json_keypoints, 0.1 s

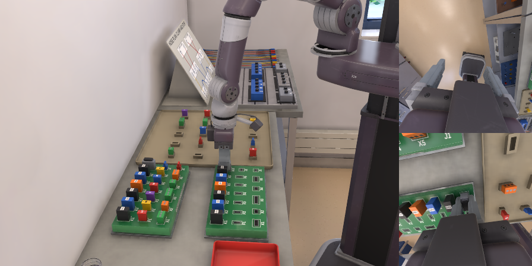R 414 -344 50, 0 0 -100, -87 -49 0, 17. L 523 195 194, 0 0 -100, 0 -100 0, 94. Base. Camera 1205 176 644, -70 -54 -46, -59 81 -4
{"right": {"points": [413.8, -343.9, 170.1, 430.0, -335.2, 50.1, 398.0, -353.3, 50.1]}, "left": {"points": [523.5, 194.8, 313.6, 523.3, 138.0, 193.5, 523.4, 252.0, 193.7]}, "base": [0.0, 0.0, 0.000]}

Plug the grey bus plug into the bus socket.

{"right": {"points": [413.4, -343.5, 170.0, 435.3, -331.3, 50.0, 391.2, -356.4, 50.1]}, "left": {"points": [523.6, 194.8, 313.4, 523.3, 138.1, 193.3, 523.3, 252.1, 193.5]}}
